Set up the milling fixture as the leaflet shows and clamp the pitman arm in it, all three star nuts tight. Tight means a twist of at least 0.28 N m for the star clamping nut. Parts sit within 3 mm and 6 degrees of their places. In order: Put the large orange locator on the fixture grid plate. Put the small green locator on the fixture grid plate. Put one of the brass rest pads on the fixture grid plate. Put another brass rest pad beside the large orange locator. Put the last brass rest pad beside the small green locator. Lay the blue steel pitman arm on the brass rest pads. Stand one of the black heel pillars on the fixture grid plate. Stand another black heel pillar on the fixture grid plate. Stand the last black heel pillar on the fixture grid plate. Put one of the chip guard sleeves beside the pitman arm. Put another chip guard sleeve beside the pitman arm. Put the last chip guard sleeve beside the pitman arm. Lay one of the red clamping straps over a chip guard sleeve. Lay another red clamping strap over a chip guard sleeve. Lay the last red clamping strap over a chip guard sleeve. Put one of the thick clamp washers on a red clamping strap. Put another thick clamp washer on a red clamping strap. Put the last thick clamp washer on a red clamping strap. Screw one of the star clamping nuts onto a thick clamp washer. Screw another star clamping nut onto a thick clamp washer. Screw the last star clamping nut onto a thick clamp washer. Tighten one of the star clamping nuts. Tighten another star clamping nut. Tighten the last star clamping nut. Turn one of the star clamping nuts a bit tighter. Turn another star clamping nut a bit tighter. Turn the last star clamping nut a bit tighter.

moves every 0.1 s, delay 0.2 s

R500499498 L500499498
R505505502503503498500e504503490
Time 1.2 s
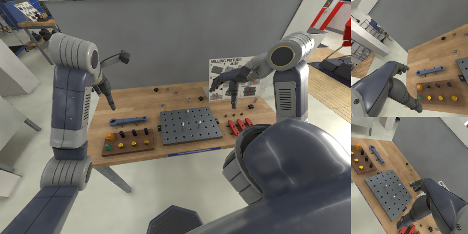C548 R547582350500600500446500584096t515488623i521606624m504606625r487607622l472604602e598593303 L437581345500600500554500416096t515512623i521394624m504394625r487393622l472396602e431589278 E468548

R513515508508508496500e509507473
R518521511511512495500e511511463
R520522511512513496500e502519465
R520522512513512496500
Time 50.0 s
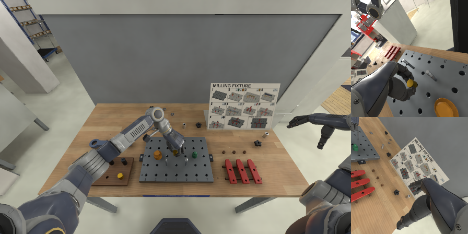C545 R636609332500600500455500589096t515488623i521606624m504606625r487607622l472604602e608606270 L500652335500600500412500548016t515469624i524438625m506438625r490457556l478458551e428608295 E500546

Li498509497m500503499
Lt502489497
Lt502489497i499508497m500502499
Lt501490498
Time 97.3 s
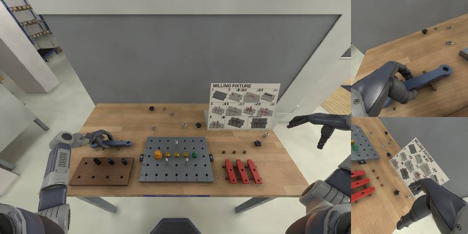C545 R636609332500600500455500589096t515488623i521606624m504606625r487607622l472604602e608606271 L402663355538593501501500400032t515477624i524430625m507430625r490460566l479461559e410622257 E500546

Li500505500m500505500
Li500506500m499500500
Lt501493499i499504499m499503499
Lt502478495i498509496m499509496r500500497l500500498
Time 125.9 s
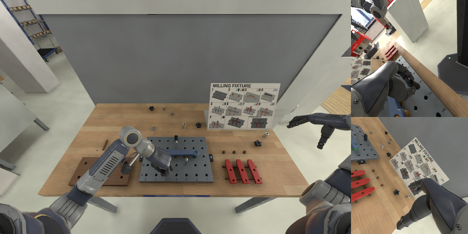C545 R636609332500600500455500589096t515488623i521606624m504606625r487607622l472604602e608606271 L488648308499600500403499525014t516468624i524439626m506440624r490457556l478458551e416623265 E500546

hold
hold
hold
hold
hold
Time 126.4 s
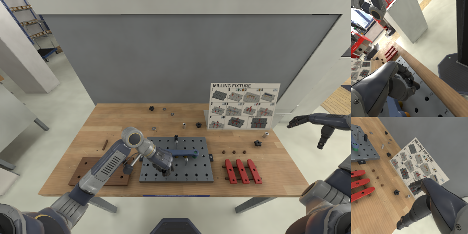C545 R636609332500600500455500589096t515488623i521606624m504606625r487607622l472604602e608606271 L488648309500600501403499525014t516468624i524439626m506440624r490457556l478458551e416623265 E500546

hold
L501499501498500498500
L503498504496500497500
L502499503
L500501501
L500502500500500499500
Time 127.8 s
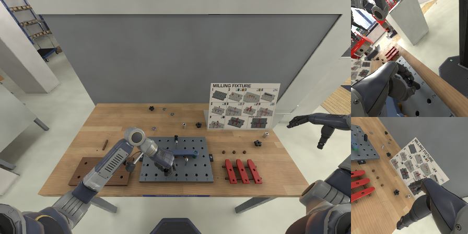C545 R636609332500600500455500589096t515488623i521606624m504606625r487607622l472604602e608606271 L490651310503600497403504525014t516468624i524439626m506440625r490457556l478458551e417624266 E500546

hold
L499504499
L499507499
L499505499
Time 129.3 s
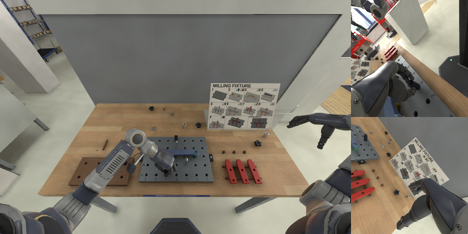C545 R636609332500600500455500589096t515488623i521606624m504606625r487607622l472604602e608606271 L490652310503600497403504525020t515472624i524437626m506438625r490457556l478458551e418624265 E500546

L497478499500499500500t500504500r500501504l500501504
L484476503500496500500r500503504l500501503
L469479506500492501500r500503504l500501506
L457486510501488501500r500501504e484497485
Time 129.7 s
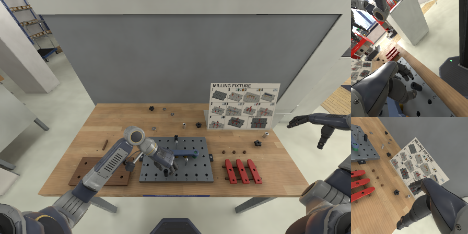C545 R636609332500600500455500589096t515488623i521606624m504606625r487607622l472604602e608606271 L489646310503600497403503524034t515478624i524428626m506429625r490458560l478460554e416623267 E500546

L451492512501487501500r500499503
L448496514500487501500r500500502
L447497515500486501500r500500502
L447498514500486501500
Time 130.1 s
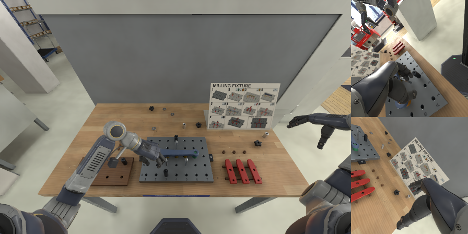C545 R636609332500600500455500589096t515488623i521606624m504606625r487607622l472604602e608606271 L471640315502600499400502506034t515478624i524428626m506429625r490459564l478461559e410622259 E500546

L447497512500487501500l501500500
L450496511500487502500e487492491
L455497510500488502500e487492492
L467505507501491501500
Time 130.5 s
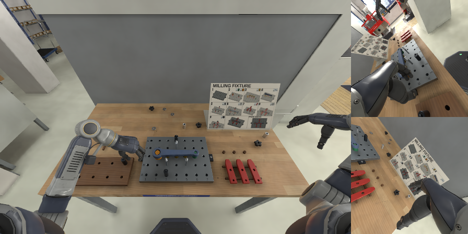C545 R636609332500600500455500589096t515488623i521606624m504606625r487607622l472604602e608606271 L447639321501600499401501485034t515478624i524428626m506429625r490460566l479461559e406620253 E500546

L481513505501494501500
L492510502
hold
L499500499500500500500
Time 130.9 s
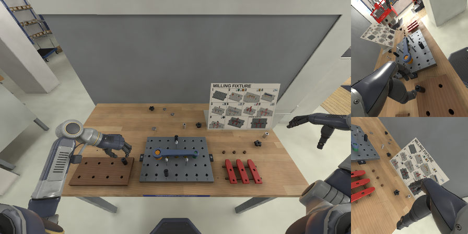C545 R636609332500600500455500589096t515488623i521606624m504606625r487607622l472604602e608606271 L435642324500600500404500473034t515478624i524428626m506429625r490460566l479461559e405620251 E500546

hold
hold
hold
L500506499
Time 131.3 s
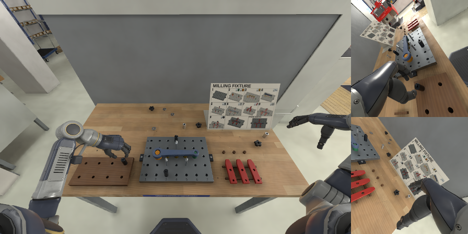C545 R636609332500600500455500589096t515488623i521606624m504606625r487607622l472604602e608606271 L435643324500600500404500473034t515478624i524428626m506429625r490460566l479461559e405620251 E500546

L500514500
L500518500
L500519499
L500517498
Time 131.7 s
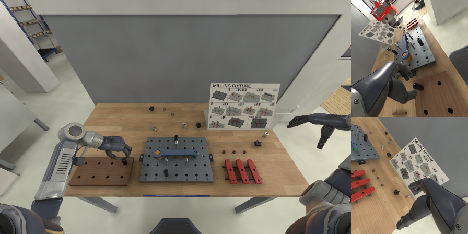C545 R636609332500600500455500589096t515488623i521606624m504606625r487607622l472604602e608606271 L435648324500600499404500473034t515478624i524428626m506429625r490460566l479461559e407622249 E500546

L500514498
L500508499
hold
hold
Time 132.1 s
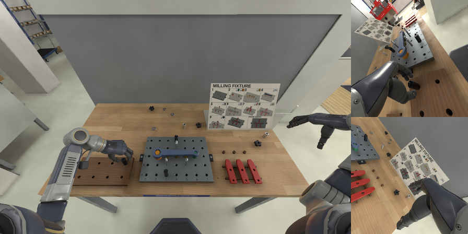C545 R636609332500600500455500589096t515488623i521606624m504606625r487607622l472604602e608606271 L435654324500600500404500473034t515478624i524428626m506429625r490460566l479461559e410624248 E500546

hold
Lt500492500i500509499m500508500
Lt501498500i500502500m501500500
Lt501493499i500504499m500503499r500500499l500500499
Lt500496500i500505500m500504500r500501500l500500501
Lt500497500i500505500m500504500r500500501
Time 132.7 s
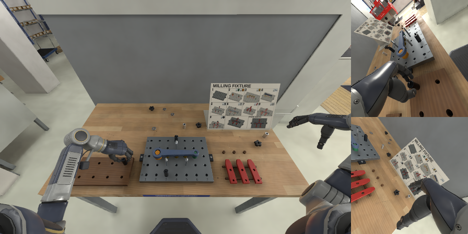C545 R636609332500600500455500589096t515488623i521606624m504606625r487607622l472604602e608606271 L435654324500600500404500473027t515474624i524433625m506432625r490460566l479461559e410624248 E500546

Lt500503501m500503501r500500501l500500501
Lt500501500
Lt500494498i500502499m500502499r500500499l500500499
Lt501485496i499506498m500505497r500500497l501500497
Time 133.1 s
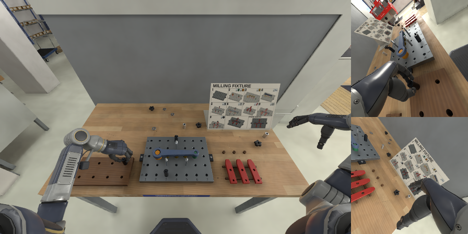C545 R636609332500600500455500589096t515488623i521606624m504606625r487607622l472604602e608606271 L435654324500600500404500473021t515473625i524437625m506436625r490460567l479461560e410624248 E500546

Lt501482495i499508498m500507497
Lr500500497l501500497
Lt501487496i499508498r500500497l501500497
Lt502487496r500500497
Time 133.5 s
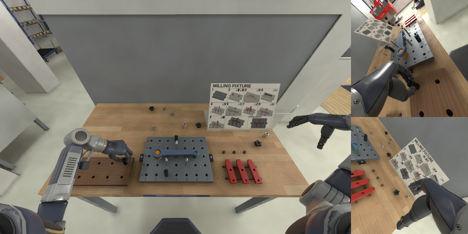C545 R636609332500600500455500589096t515488623i521606624m504606625r487607622l472604602e608606271 L435654324500600500404500473015t515468623i524438625m506438624r490460564l479461557e410624248 E500546

Lr500500497l500500498
Lt502486496r500500497l500500498
hold
Lr500499497l500499498
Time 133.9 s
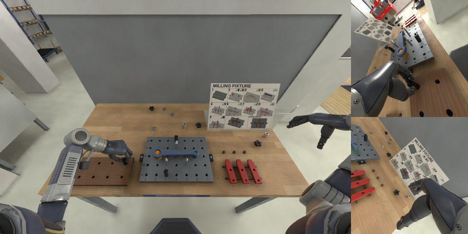C545 R636609332500600500455500589096t515488623i521606624m504606625r487607622l472604602e608606271 L435654324500600500404500473015t515468624i524439625m506438624r490460560l479461554e410624248 E500546

hold
hold
L500501499
Li498508497r499499499l500499499
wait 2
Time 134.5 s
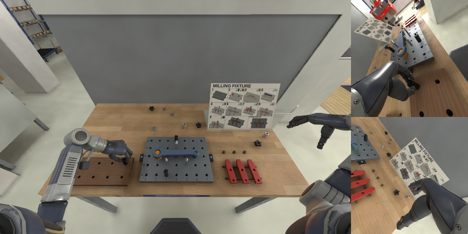C545 R636609332500600500455500589096t515488623i521606624m504606625r487607622l472604602e608606271 L435654324500600500404500473014t515468624i524439625m506438624r490459557l479460552e410624248 E500546

L500496499r500498499l500499499
L500491499
L499486499
L501483498e492494503
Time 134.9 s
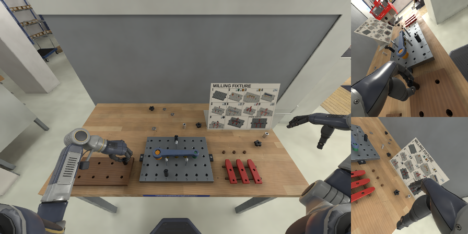C545 R636609332500600500455500589096t515488623i521606624m504606625r487607622l472604602e608606271 L435653324500600500404500473015t515468624i523439625m506438624r490458556l478458551e409623248 E500546

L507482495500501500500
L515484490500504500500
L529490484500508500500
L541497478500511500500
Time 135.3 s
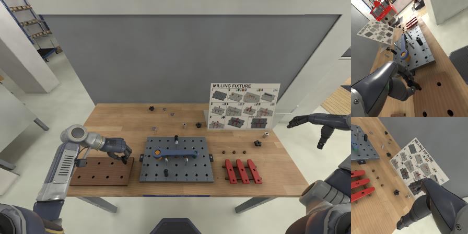C545 R636609332500600500455500589096t515488623i521606624m504606625r487607622l472604602e608606271 L438646323500600500403500474014t515468624i523438625m506438624r490457556l478458550e407622249 E500546

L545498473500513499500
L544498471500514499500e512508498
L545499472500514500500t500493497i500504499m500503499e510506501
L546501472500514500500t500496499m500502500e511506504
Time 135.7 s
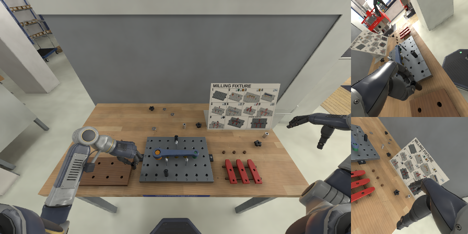C545 R636609332500600500455500589096t515488623i521606624m504606625r487607622l472604602e608606271 L455644314500600500400500491000t517457621i522445623m506443622r490457556l478458550e413626248 E500546

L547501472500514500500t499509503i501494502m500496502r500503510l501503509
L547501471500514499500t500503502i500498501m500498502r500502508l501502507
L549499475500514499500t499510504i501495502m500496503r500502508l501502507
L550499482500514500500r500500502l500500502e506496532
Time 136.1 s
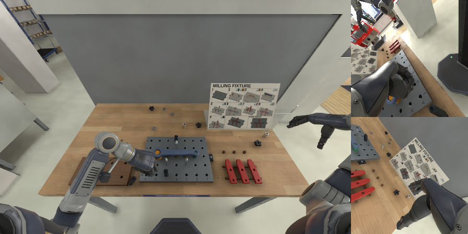C545 R636609332500600500455500589096t515488623i521606624m504606625r487607622l472604602e608606271 L476644302499600500401499513002t516459622i523443624m506442623r490459561l479460555e418628250 E500546

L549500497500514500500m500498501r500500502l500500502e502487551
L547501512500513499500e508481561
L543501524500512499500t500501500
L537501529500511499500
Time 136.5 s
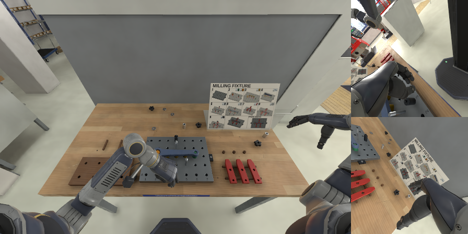C545 R636609332500600500455500589096t515488623i521606624m504606625r487607622l472604602e608606271 L498644298499600500406499534012t515466625i524440625m506440626r490460565l479461559e421623271 E500546

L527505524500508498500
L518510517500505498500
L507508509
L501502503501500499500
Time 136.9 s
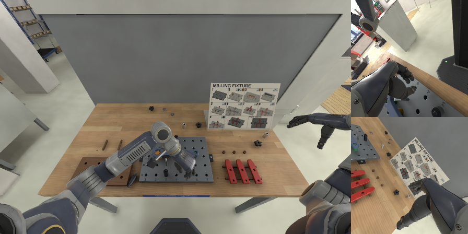C545 R635609332500600500455500589096t515488623i521606624m504606625r487607622l472604602e607606270 L512647308499600499412500548012t515467625i524440625m506439625r490460566l479461560e429617287 E500546

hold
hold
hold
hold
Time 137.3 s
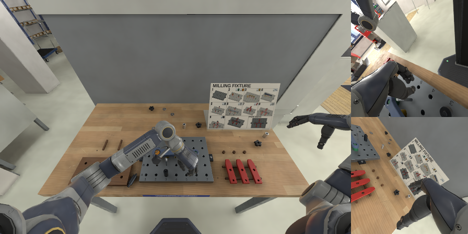C545 R636609332500600500455500589096t515488623i521606624m504606625r487607622l472604602e608606271 L514648310500600500413500548012t515467625i524440625m506439625r490460566l479461560e430616287 E500546

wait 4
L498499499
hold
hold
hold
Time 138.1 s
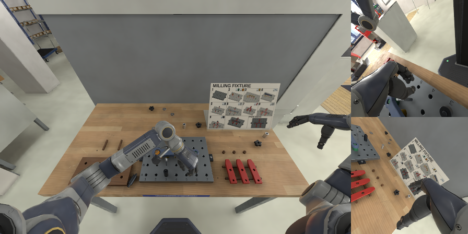C545 R636609332500600500455500589096t515488623i521606624m504606625r487607622l472604602e608606271 L514648310500600500412500548012t515467625i524440625m506439625r490460566l479461560e429617287 E500546

hold
L499500499
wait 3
Lt500501500i500498501m500501499
Lt499511502i499487503m499507494
Lt499527502i496471502m499518476
Lt500535500i493464499m500515461
Lt501533497i495471497m501507461
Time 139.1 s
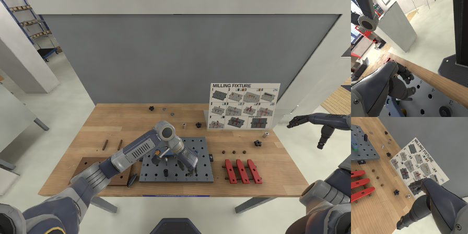C545 R636609332500600500455500589096t515488623i521606624m504606625r487607622l472604602e608606271 L514648310500600500412500548026t514478627i523425628m505449616r490460566l479461560e429617287 E500546

Lt501521496i495483495m501501477
Lt500511497m500501491
Lm500500495
hold
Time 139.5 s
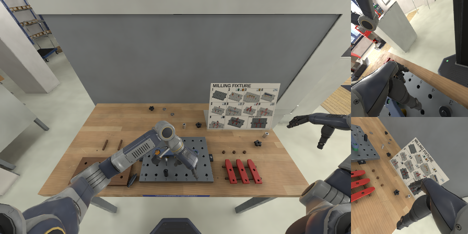C545 R636609332500600500455500589096t515488623i521606624m504606625r487607622l472604602e608606271 L514648310500600500412500548068t515510623i516399625m506457578r490460566l479461560e429617287 E500546

hold
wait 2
L498498499500499500500t501498501i499500500
L495489498500494499500t500490501i499504500
L490480496500488499500i500504500
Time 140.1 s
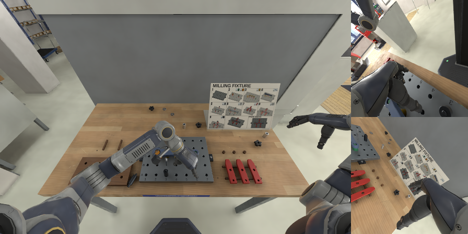C545 R636609332500600500455500589096t515488623i521606624m504606625r487607622l472604602e608606271 L513648310500600500412500548070t515512623i515399625m506456574r490460566l479461560e429617287 E500546

L483483492500484499500t500493501i500504500
L477492489499483499500
L475499488499483499500t500493501i500507501m500500499r500500499l500500499e485516462
L475503488499483499500t500498500i500502500m501500500r500501500l501500500e490517458
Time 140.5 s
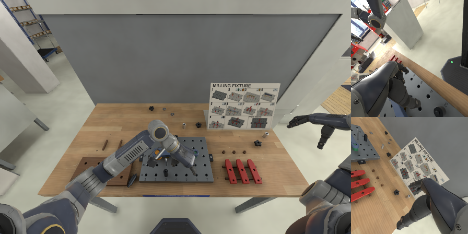C545 R635609332500600500455500589096t515488623i521606624m504606625r487607622l472604602e608606271 L508642307502600500405502531058t515502624i515404625m506456574r490460566l479461560e424621277 E500546

L476505489499482499500t500496501i500504501m500500499r500500499l500500499e497518454
L477505489499482500500t500502500i500498500m500500501r500500501l500500501e505517451
L476504490498484500500t500495500i500505500m500500499r500500499l500500499e514515450
L476504491498485500500t501488500i501511500m500500497r500500497l500500497e528515449
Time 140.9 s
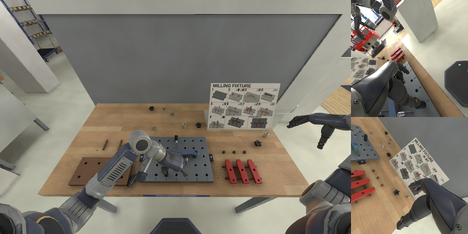C545 R636609332500600500455500589096t515488623i521606624m504606625r487607622l472604602e608605271 L498643303504600499400504504052t515499625i515408626m506456574r490460565l479461559e423629257 E500546

L478503493499486500500t501483500i501516500l501500497e527511458
L482502495500488500500t500506499i500494499m500500501r500500502l500500501e510504472
L482503496499489500500m500500503r500500502l500500502
L479504496499488500500r500500502
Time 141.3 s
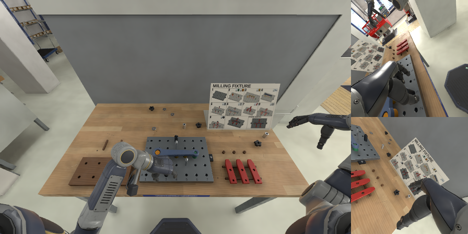C545 R636609332500600500455500589096t515488623i521606624m504606625r487607622l472604602e608606271 L489645300505600498402505481033t516486625i516420626m506456571r490460563l479461557e432634239 E500546

L475504496499485500500r500500501l500500501e460483479
L472505496498483499500e458479477
L472505497498483499500i500499500e463477477
L474505500498483499500e466476480
